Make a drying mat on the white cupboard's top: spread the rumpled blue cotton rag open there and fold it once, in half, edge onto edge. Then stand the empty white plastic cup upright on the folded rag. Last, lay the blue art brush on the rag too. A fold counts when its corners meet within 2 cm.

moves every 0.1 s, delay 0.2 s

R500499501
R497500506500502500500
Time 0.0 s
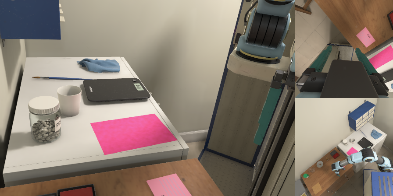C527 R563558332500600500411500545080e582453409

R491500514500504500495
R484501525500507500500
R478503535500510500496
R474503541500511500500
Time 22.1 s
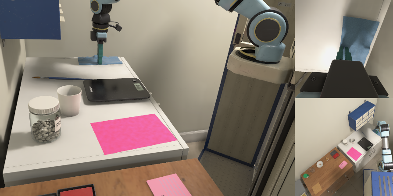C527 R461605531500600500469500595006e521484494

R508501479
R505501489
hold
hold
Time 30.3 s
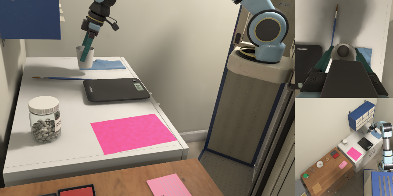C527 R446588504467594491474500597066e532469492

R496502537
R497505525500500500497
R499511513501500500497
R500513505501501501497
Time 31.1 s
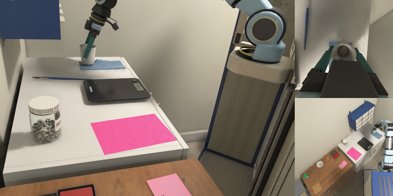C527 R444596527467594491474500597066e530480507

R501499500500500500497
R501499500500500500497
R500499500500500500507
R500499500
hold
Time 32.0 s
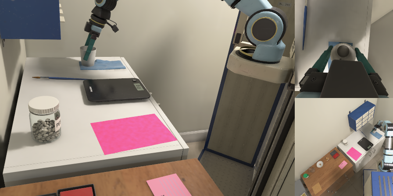C527 R444596527467594491474500597077e529480506

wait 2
R501497500
R503492500
R505484501
R508474502
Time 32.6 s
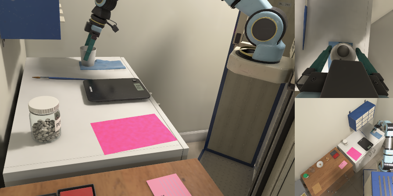C527 R444596527467594491474500597080e530480506

R511463502
R511464492499501501491
R508474474499502503500
R503486460499502505485
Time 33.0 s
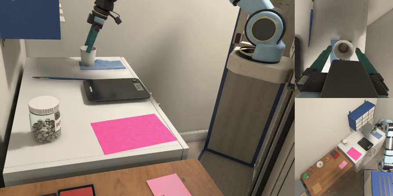C527 R448583527467594491474500597080e537469503

R499496453499503505500
R495502451499504504485
R492504451499503502500
R489505453499503501481
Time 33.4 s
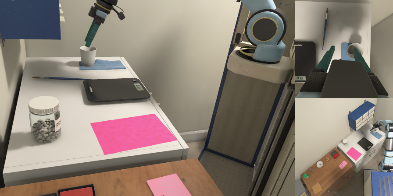C527 R449578512461592491478500598061e540463497

R486507454500504500500
R485514462500503500492
R485524475
R488527487500501500500
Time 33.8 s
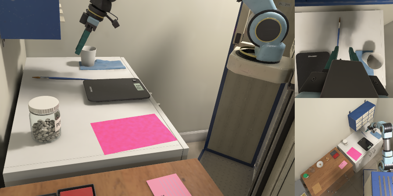C527 R443581491458591493484500599033e535463484

R491523494
R495514499
R498505501
hold
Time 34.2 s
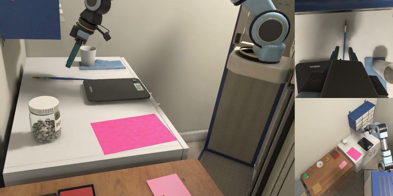C527 R437592484459591493485500599030e527471480

R501499500
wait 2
R497506500
R494514499
R492519499
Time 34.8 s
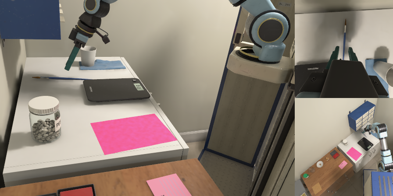C527 R437593484458591493485500599030e526472480

R491519499
R492516499
R494512499
R497506499
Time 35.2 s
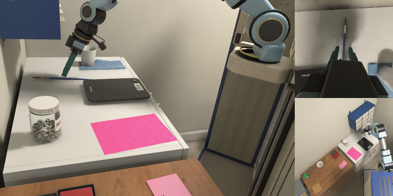C527 R433601484459591493485500599030e521479481

R500501499
hold
hold
R500499500500500500495
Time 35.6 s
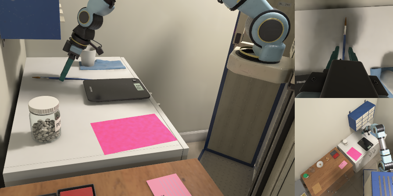C527 R431605483458591493485500599030e519482481

hold
R501499500500500500495
R501499500500500500495
R500499500500500500495
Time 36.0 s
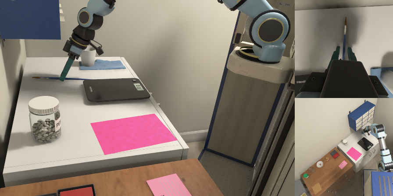C527 R431605483458591493485500599023e519482481

R500499500500500500495
hold
R501499500500500500495
hold
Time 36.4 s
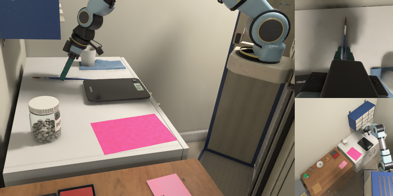C527 R431605483459591493485500599015e519482481

R501499500500500500497
hold
R501499500500500501497
hold
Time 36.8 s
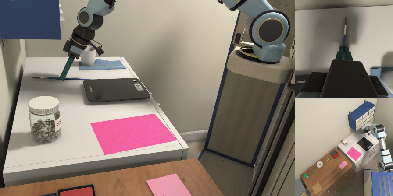C527 R431605483459591494485500599008e519482481

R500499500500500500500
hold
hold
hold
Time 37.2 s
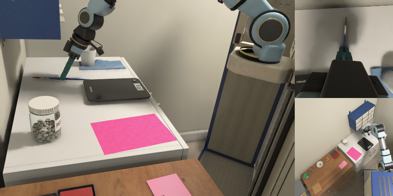C527 R432605483458591494485500599007e519482481

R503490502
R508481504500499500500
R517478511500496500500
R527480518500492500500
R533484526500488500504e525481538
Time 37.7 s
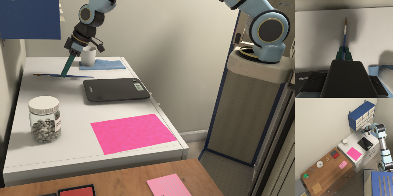C527 R433601484458591493484500599007e521478482

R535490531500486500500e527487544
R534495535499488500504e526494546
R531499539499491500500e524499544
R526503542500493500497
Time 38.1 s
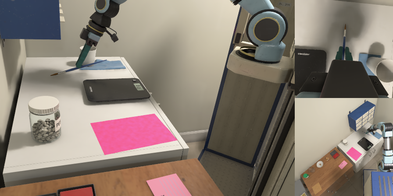C527 R449594497460591486467499594006e535470502

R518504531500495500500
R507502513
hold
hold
